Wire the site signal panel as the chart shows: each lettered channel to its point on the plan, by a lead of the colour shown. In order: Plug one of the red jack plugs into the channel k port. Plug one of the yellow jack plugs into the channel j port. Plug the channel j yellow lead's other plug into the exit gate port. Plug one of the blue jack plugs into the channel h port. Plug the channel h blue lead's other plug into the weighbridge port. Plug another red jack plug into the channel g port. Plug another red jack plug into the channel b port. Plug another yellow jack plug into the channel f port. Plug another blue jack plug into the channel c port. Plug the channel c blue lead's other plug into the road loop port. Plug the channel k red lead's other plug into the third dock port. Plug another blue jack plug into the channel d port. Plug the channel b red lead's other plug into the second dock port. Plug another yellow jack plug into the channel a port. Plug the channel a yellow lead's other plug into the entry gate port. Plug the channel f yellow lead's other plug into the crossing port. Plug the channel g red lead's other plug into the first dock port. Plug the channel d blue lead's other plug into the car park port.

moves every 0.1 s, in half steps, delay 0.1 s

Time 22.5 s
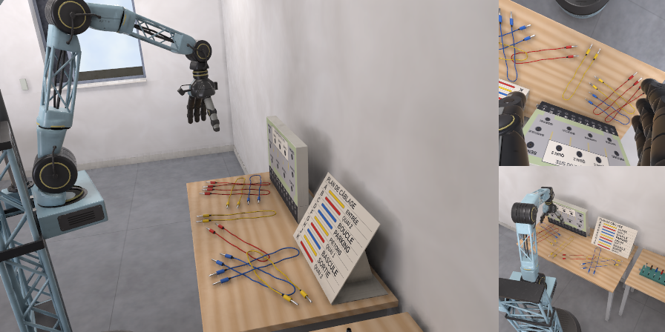C522 R449606643500600500449500586152t500408676i530590678m500590678r470590678e361497579

hold
Ri500503499r500503499
Ri500513494r500513494
Ri500520490r500520490
Ri500528483r500528483
Ri500522485r500522485
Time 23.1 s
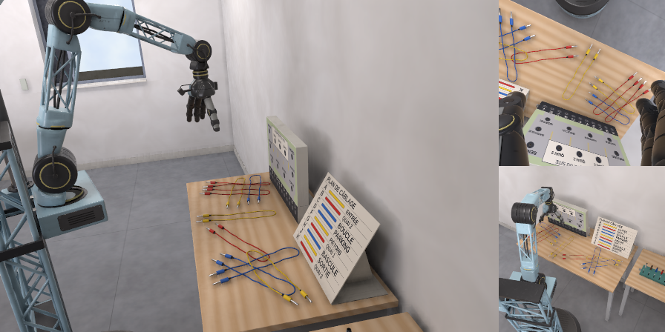C522 R449606643500600500449500586152t500408676i530606671m500590678r470606671e361497579

Ri500512491r500512491
Ri500506495r500506495
Ri500503497r500503497
hold
Ri500502498r500502498 B505500500
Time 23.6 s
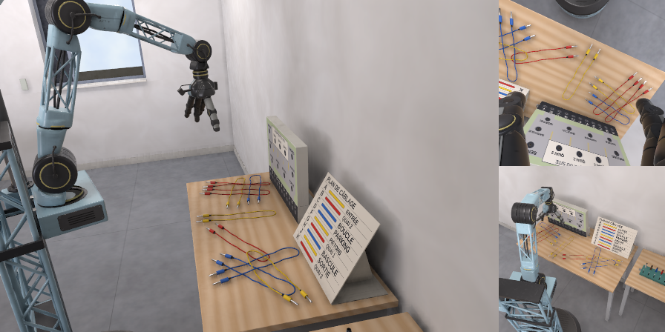C522 R449606643500600500449500586152t500407676i530623659m500590678r470623659e361497579

Ri500504496r500504496 B518500500
B534500500
B544500499
B545500499
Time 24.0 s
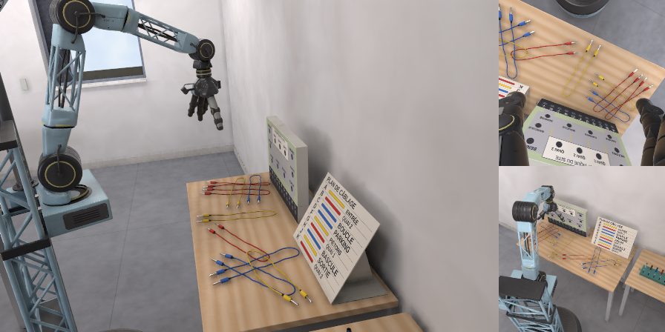C522 R454606646501600500449500586152t500407676i530622660m500590678r470622660e367497582

B537500499
B521500500
hold
hold
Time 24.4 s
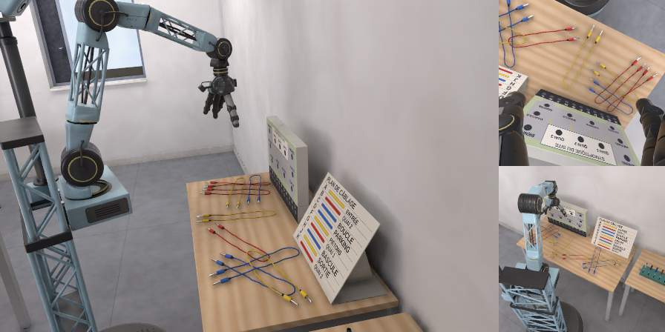C522 R468607654500600500449500586152t500407676i530622660m500590678r470622660e380497590

hold
hold
hold
hold
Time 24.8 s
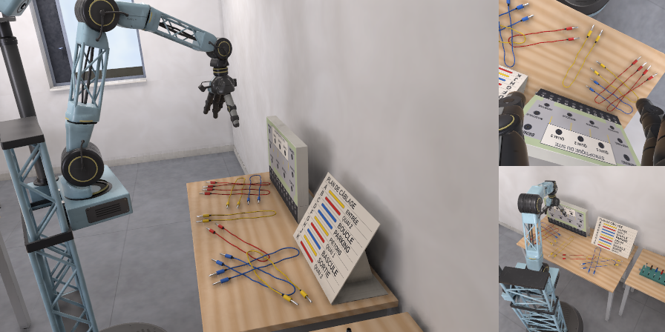C522 R468606654500600500449500586152t500407676i530622660m500590678r470622660e380497590

R498512494500492500500t500502500i500503497m500498500r500503497
R497530490501482502500t500506500m500494500
R492552481502468503500t500509500m500491500
R487568474504454502500t500510500m500490500
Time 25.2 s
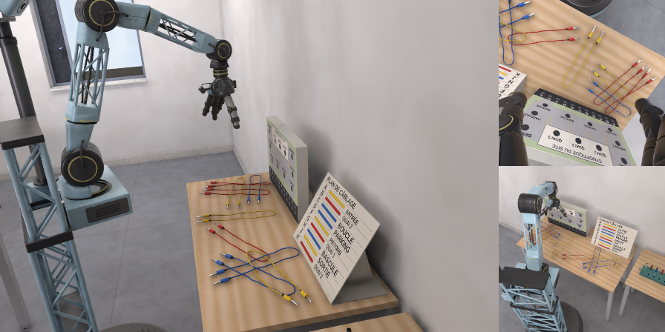C522 R467609653500600500444500583152t500410676i530621660m500587679r470621660e380497590

R486584466505442503500t500510499m500490499
R485594461504436505500t500509499m500490499
R486600460504434505500t500507500m500490500
R485602458504434505500t500506500m500490500
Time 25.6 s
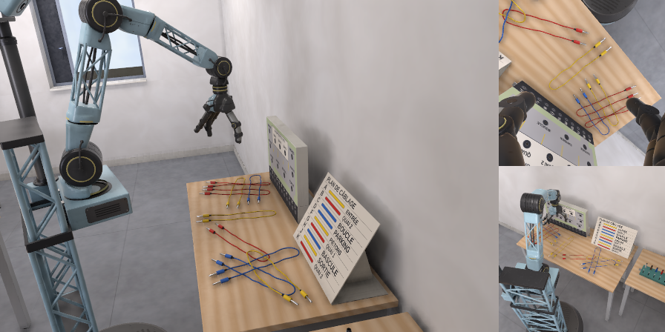C522 R464625646496600502417496556128t500422676i530621660m500574678r470621660e384498589

R484604460502434506500t500506500m500489500
R484606460501432507500t500507500m500489500
R483602462499432506500t500508500m500489500
R483596462501434504500t500508499m500489500
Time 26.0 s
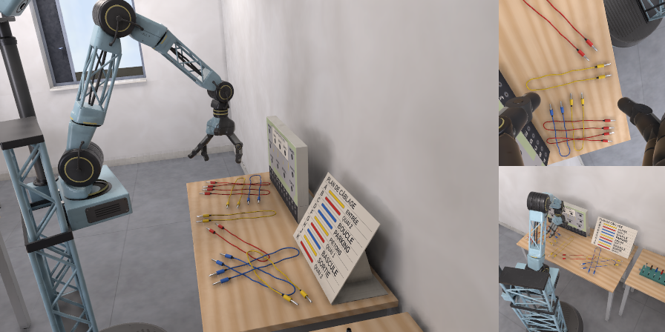C522 R461647638491600501401491510108t500429676i530621660m500561678r470621660e395502588

R479594463499434506500t500509499m500488499
R479596460498434507500t500509500m500488494e571536493
R483594462498440504500t500509500m500488489e576542481
R490584465498448504500t500509500m500489485e576544471
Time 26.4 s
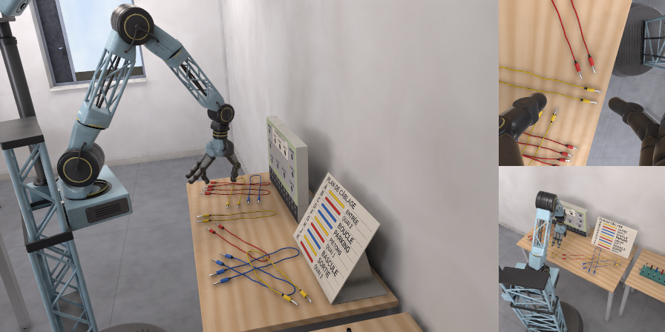C522 R457667630487599495408486463084t500439676i530621660m500546676r470621660e409509587

R495560474498462501500t500509500m500490488e561538470
R496540485498474501500t500509498m500491493e541528475
R496518495t500510492m500490497e522514486
R497506500500496500500t500511487m500490499
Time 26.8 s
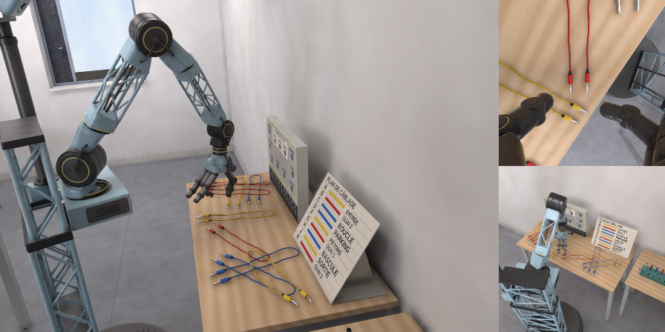C522 R455681625488599490423484438061t500448676i530621660m500532661r470621660e422517581

Rt500511484m500489500
Rt500511489m500495500
Rt500509494m500495500
Rt500508498
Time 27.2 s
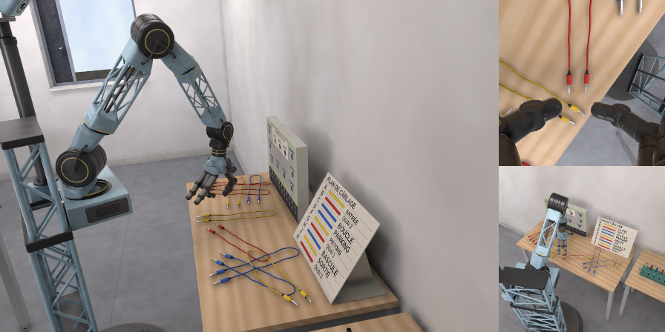C522 R455681625488599490424484437034t500464660i530621660m500521660r470621660e423518580

R500508500t500506500e498510501
R500522500t500505501e498524501
R500540500t500506501e501540502
R500550500t500505500e507548502
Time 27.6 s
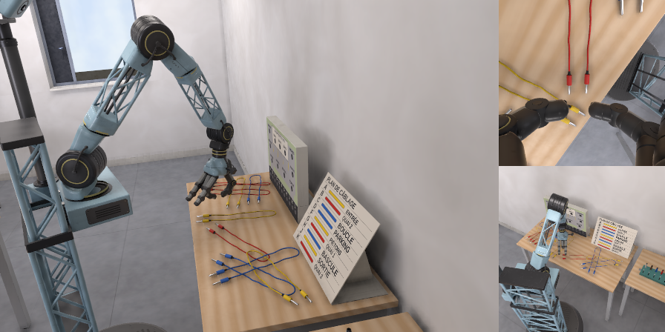C522 R455684625488599490424484437024t500471658i530621660m500519660r470621660e423520581

R500554500t500505500e508550504
R500548500t500500499m500499500e504546502
R500542500t500502499i500502498m500495498r500502498e500542500
R500538500t500505498i500499501m500491496r500498501e497540500
